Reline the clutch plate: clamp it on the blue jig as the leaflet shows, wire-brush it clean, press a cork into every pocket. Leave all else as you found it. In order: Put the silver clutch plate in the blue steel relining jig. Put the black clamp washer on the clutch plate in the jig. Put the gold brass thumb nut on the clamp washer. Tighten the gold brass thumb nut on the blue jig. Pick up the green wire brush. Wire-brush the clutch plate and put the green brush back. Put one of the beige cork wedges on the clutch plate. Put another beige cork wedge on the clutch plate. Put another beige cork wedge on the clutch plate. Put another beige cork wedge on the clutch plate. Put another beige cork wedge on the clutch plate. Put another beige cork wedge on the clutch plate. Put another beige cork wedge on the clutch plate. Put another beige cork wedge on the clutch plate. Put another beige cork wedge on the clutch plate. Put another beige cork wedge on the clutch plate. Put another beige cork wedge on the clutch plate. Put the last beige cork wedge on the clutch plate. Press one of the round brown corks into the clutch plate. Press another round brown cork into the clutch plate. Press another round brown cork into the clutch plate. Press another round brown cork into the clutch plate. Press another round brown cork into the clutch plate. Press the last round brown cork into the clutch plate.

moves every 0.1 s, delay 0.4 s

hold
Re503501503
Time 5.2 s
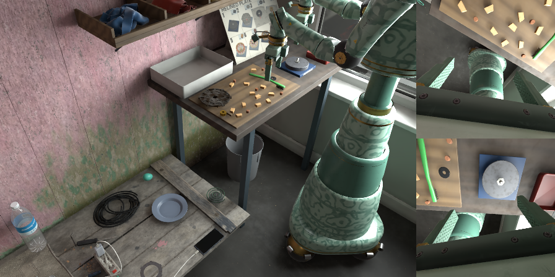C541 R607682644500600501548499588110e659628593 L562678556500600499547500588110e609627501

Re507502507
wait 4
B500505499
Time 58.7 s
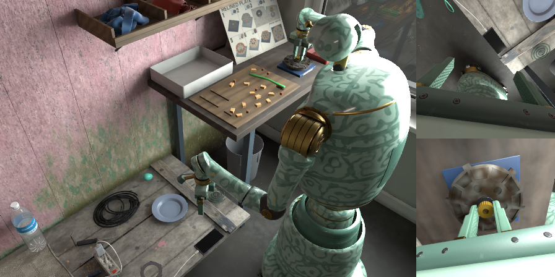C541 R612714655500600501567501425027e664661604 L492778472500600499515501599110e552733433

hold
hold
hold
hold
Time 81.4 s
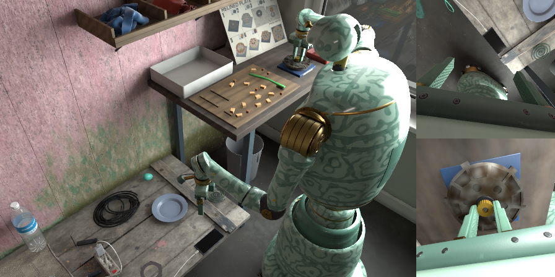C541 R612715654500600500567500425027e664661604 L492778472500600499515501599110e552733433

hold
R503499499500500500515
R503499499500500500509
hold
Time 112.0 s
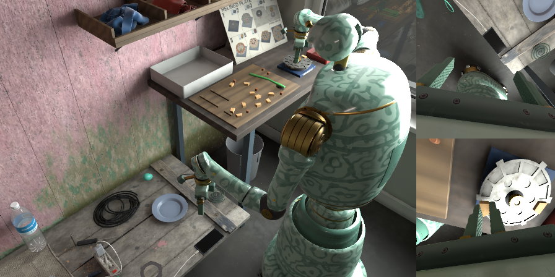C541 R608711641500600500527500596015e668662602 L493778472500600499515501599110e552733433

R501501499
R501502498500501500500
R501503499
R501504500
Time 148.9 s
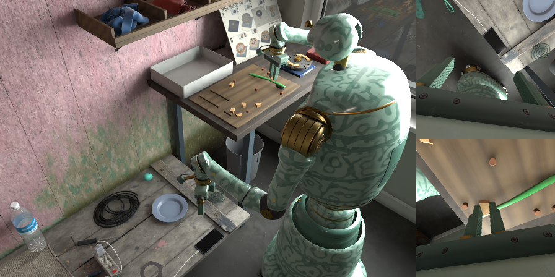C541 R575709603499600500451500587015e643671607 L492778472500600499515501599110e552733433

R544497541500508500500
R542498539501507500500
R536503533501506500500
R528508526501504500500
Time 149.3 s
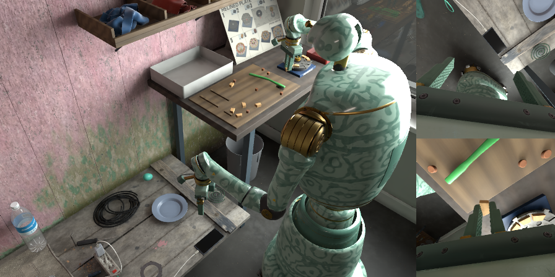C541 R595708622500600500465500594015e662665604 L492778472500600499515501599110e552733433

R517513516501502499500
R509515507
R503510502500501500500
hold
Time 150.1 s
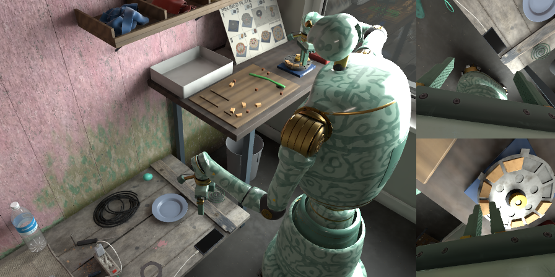C541 R616714641500600500476500597015e675659599 L492778472500600499515501599110e552733433

hold
R500500499
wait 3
R500501500
R501503500
R501505500
R500504500
R498503499
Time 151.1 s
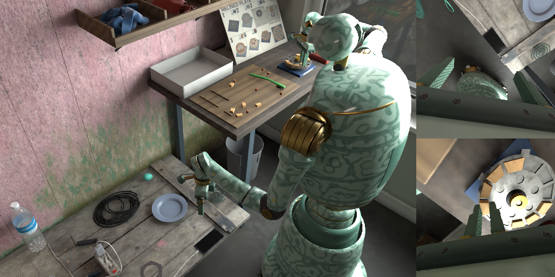C541 R616714641500600500476500597015e675659599 L492778472500600499515501599110e552733433

hold
R499502499
R500503500
R500503500
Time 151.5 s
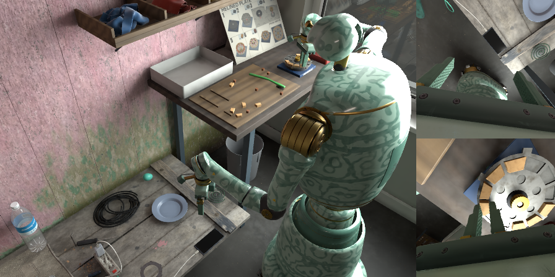C541 R616716641500600500476500597015e675659599 L493778472500600499515501599110e552733433

R500503500500500500500
R500502500
hold
R500501500
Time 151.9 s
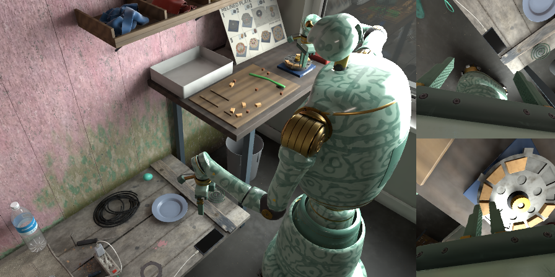C541 R616716641500600500476500597015e675659599 L493778472500600499515501599110e552733433

hold
hold
R500501500500500500515
R500501500500500500510
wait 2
R499494499
R498485498
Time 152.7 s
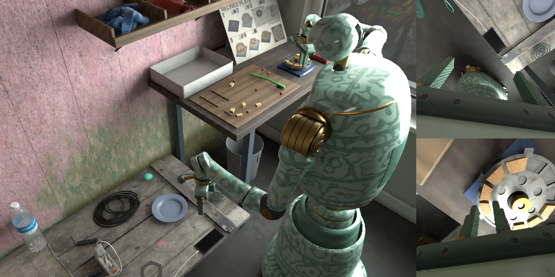C541 R616717641500600500476500597030e675659599 L492778472500600499515501599110e552733433

R492479490500499500505
R484478479
R474484469500498500500
R466494461500497500500
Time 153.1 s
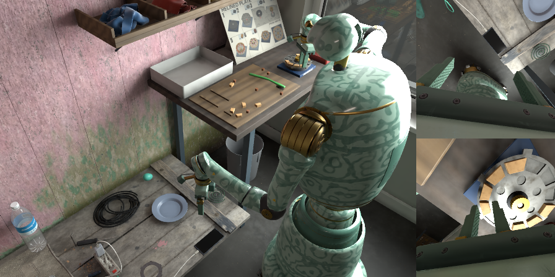C541 R615715641500600500476500597025e675659599 L492778472500600499515501599110e552733433

R462501456499497500500
R461502454499497500500
R461502453500497500500
R462502453500496500500
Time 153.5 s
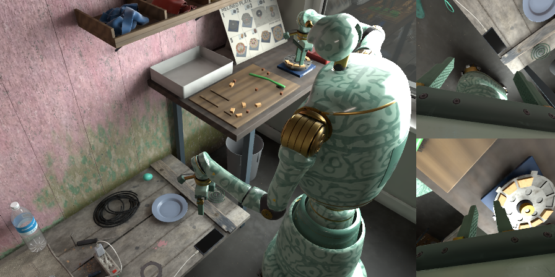C541 R606707630500600501474499596030e673660600 L493778472500600499515501599110e552733433

R462502454499496500500
R461502454499496500500
R461502454499496500500
R462502454499497500500
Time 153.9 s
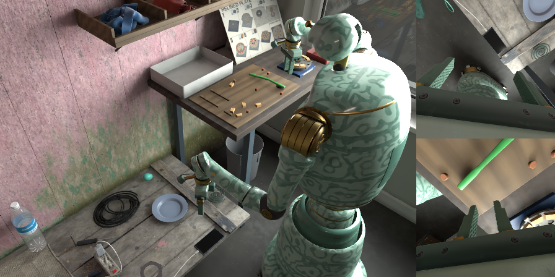C541 R589708610500600501469499595030e662666604 L493778472500600499515501599110e552733433

R463502455500497500500
R464502457500497501500
R467504462499498501500
R474509469499498500500e463511490
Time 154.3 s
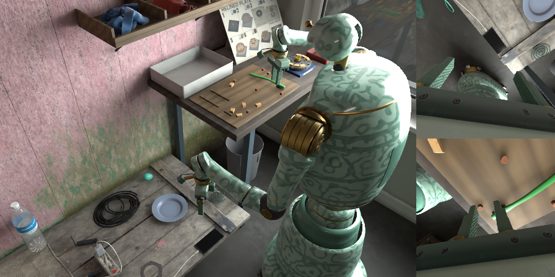C541 R572709589501600500463500593030e642671607 L492778472500600499515501599110e552733433

R482513478
R490516488
R496513495
hold
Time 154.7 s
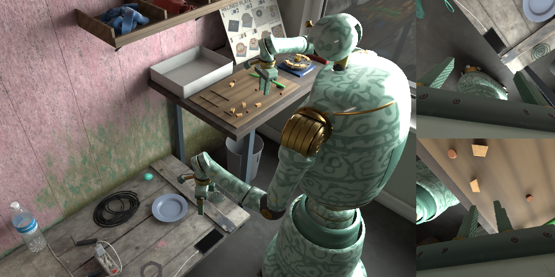C541 R557711572501600501460500592030e620672606 L492778472500600499515501599110e552733433

R500501499
hold
hold
hold
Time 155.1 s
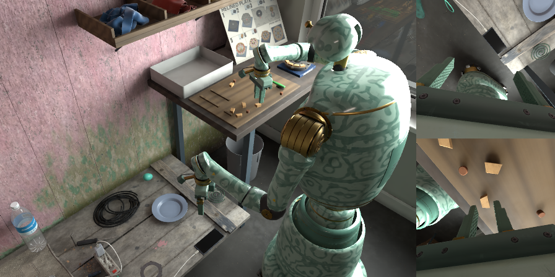C541 R553717567501600500459500591030e613677602 L492778472500600499515501599110e552733433

hold
R501500501
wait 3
R500505499500499501500
R500510498500498501500
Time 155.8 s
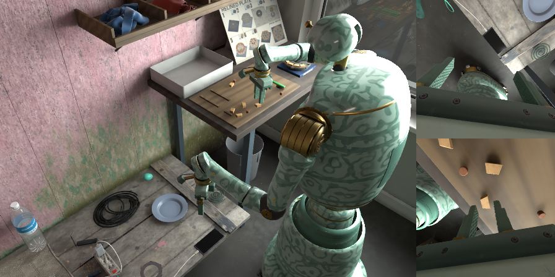C541 R553717567501600500459500591030e613678602 L492778472500600499515501599110e552733433

R501511499
R500509499
R500506499
R500504500
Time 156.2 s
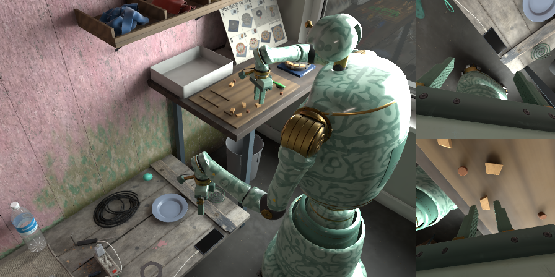C541 R553719567500600500458500591030e614679602 L492778472500600499515501599110e552733433

hold
R501500500500499500478
hold
hold
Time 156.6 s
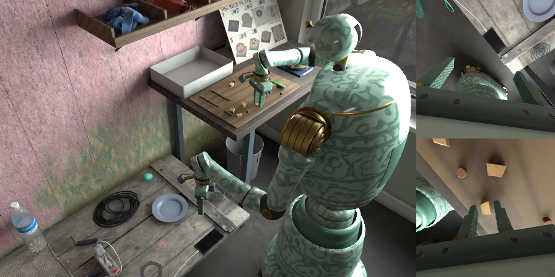C541 R553723566500600500458500591030e614682601 L492778472500600499515501599110e552733433

hold
R500498499
R500489500
R501479502
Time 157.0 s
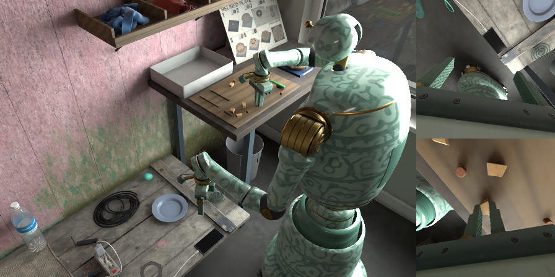C541 R553723567500600500457500590015e615683601 L492778472500600499515501599110e552733433

R507472511500499500500e506481507
R513471523500498500500e517481509
R520480538500497500500e530487510
R525491549500496499500e539496509
R527497554500495499500
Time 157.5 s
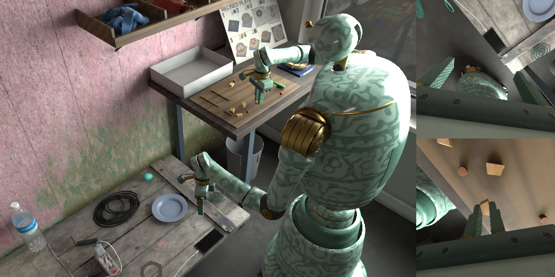C541 R553719567500600500457500590015e614679602 L492778472500600499515501599110e552733433

R528498554501495500500
R528497554501495500500
R528498554501494500500
R528498555501494500500e526501497
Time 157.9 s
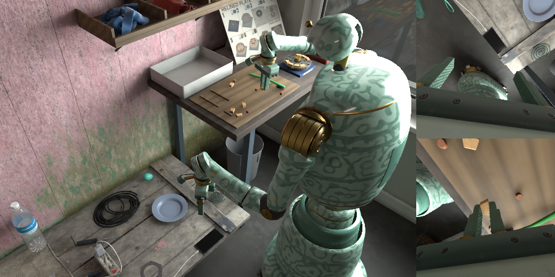C541 R561710583500600500452500588015e627674606 L493778472500600499515501599110e552733433

R528498555501494500500
R528498554501494500500
R527498554501495500500
R527498555501495500500
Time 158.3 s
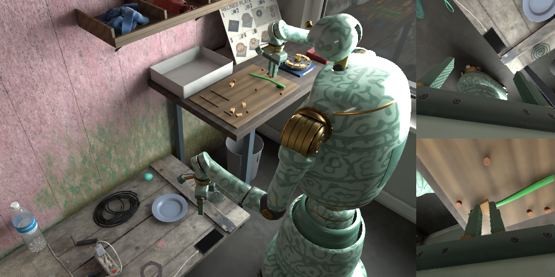C541 R573709607500600500445500583015e643673607 L492778472500600499515501599110e552733433

R528498555501495500500
R527498552501495500500
R524499549502496500500e484504502
R520503542502497500500
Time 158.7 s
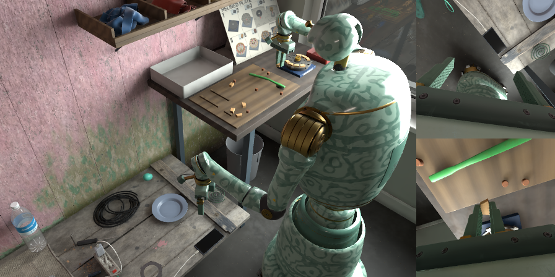C541 R585708631500600500438500578015e650672606 L493778472500600499515501599110e552733433

R516510533501498499500
R510515521
R504516510
R501510503
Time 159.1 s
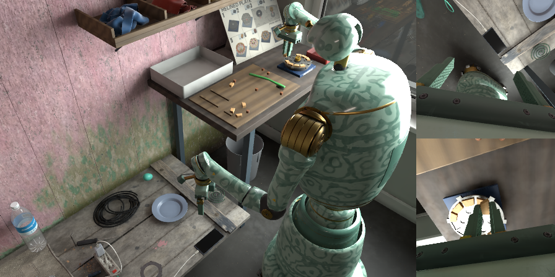C541 R597707655499600499432500573015e647673606 L493778472500600499515501599110e552733433

R500503500501500500500
hold
hold
hold
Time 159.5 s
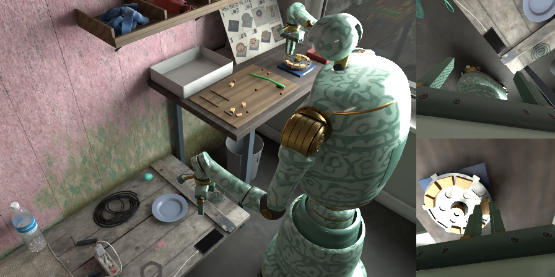C541 R602713665500600499431500572015e641674607 L492778472500600499515501599110e552733433

hold
hold
R499499499
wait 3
R502502500
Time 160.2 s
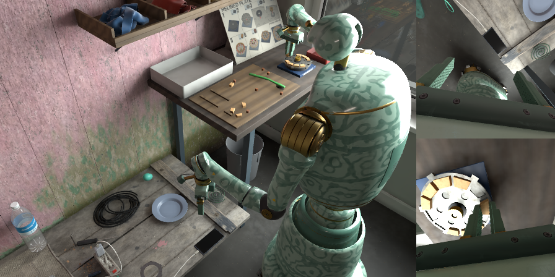C541 R602714665500600500431500572015e642675606 L492778472500600499515501599110e552733433

R503505501
R503505501
R501504500
R499503498
hold
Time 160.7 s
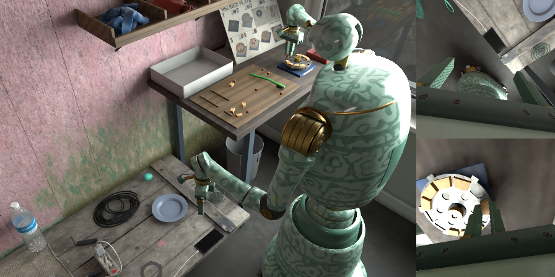C541 R602714665500600500431500572015e642675606 L492778472500600499515501599110e552733433

R500503499
R501503500500499500500
R501502500
hold
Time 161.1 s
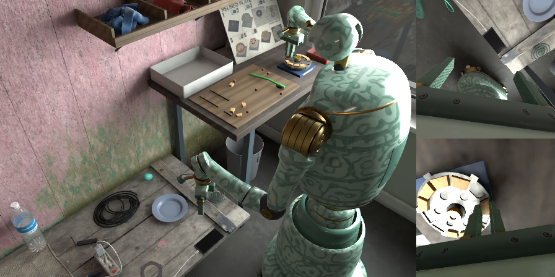C541 R603716665500600500431500572015e642676606 L493778472500600499515501599110e552733433

hold
R501501500
hold
hold
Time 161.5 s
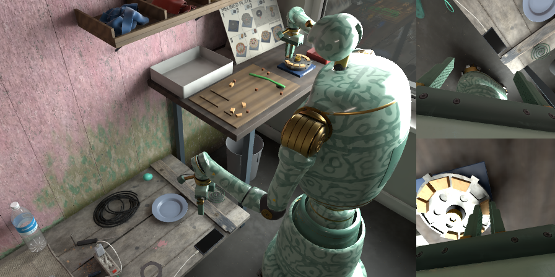C541 R603717665500600500430500571015e642676606 L492778472500600499515501599110e552733433

R501501500500500499514
R501501500500500499510
hold
R500499500
R499493499
R498484498
R491479493500499500506
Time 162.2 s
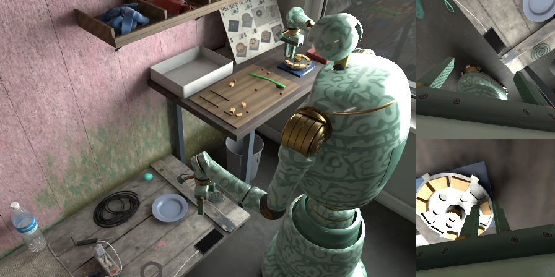C541 R603717665501600500430500571025e642676606 L492778472500600499515501599110e552733433

R480479485500498500500
R468485476500497500500
R458494469500496500500
R453500465500496500500
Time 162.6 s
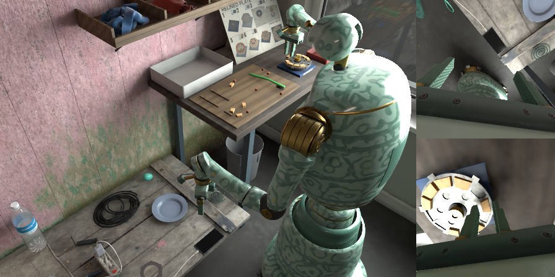C541 R602713665501600500430500571025e642675606 L492778472500600499515501599110e552733433

R452502464499495500500
R452502464499495501500
R452502464499495501500
R452501464499494500500e467505495
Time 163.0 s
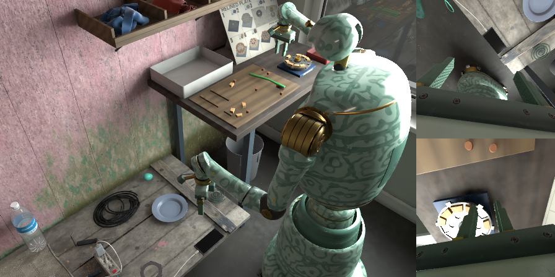C541 R586708653501600501426500568031e639674607 L493778472500600499515501599110e552733433

R452501464500494500500e463505493
R452502465500494500500
R452502465500494501500
R454502465500495501500
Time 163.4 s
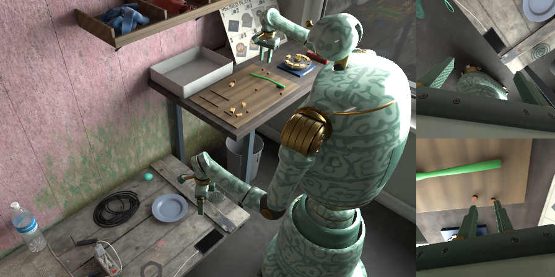C541 R565709637501600500421500562031e628675606 L493778472500600499515501599110e552733433

R456501466500496500500
R461504471500497500500
R467509476500497501500
R478513483e480510484
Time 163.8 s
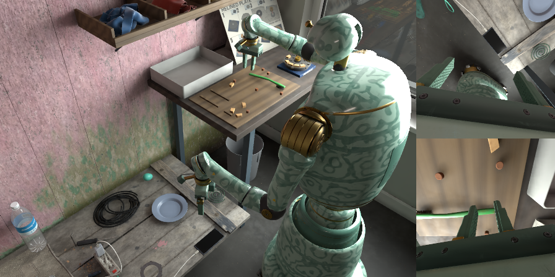C541 R543710621501600500416500554031e611677602 L492778472500600499515501599110e552733433

R489516491500499501500
R496513496
R499506499
R500501500
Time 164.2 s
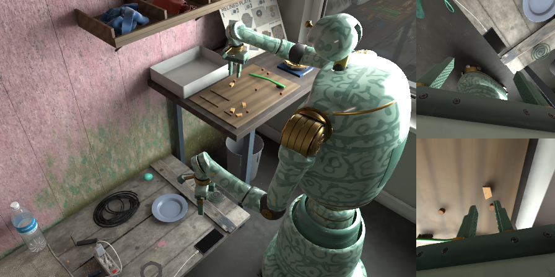C541 R527713609501600500414501550031e596676594 L492778472500600499515501599110e552733433

hold
hold
hold
hold
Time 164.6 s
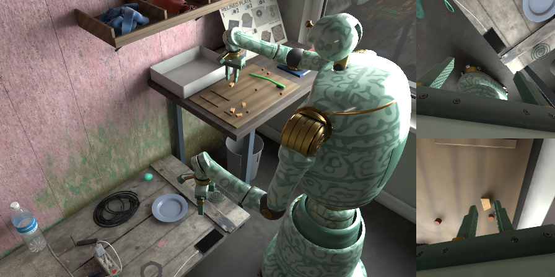C541 R525717608500600500413500550031e593680591 L492778472500600499515501599110e552733433

R501499500
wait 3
R501505500500499500500
R501511501
R500511501500499500500
R500509500
R500506499
